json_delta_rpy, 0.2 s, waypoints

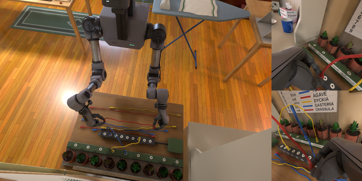R 583 -50 146, -29 63 -72, 96 20 -21, 0, tips 15 35 124, 21 55 125, 5 45 63, -12 43 56, -28 40 51. L 569 293 150, 50 -47 -73, -49 -85 21, 0, tips 15 -36 124, 21 -56 125, 5 -45 62, -12 -43 55, -28 -40 51. Base. Camera 879 177 1158, -48 -4 -87, -15 99 3

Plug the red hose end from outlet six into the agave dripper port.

{"right": {"position": {"x": 0.6, "y": -0.5, "z": 0.3}, "thumb": {"thumb_x": 5.5, "thumb_y": 21.7, "thumb_z": -8.8}, "index": {"index_x": -2.0, "index_y": -20.8, "index_z": -10.1}, "middle": {"middle_x": 0.0, "middle_y": -0.7, "middle_z": -0.1}, "ring": {"ring_x": 0.1, "ring_y": 0.0, "ring_z": -0.1}, "little": {"little_x": 0.2, "little_y": 0.1, "little_z": -0.1}}, "left": {"position": {"x": 30.9, "y": -14.3, "z": -6.0}, "rotation": {"roll": 0.0, "pitch": -0.1, "yaw": 0.0}, "thumb": {"thumb_x": 6.4, "thumb_y": -21.6, "thumb_z": -8.3}, "index": {"index_x": -2.0, "index_y": 20.4, "index_z": -9.5}, "middle": {"middle_x": 0.0, "middle_y": 0.8, "middle_z": 0.6}, "ring": {"ring_x": 0.1, "ring_y": 0.0, "ring_z": -0.1}, "little": {"little_x": 0.2, "little_y": -0.1, "little_z": -0.1}}, "base": {"forward": -0.1, "left": 0.0, "turn_left": 0.0}}
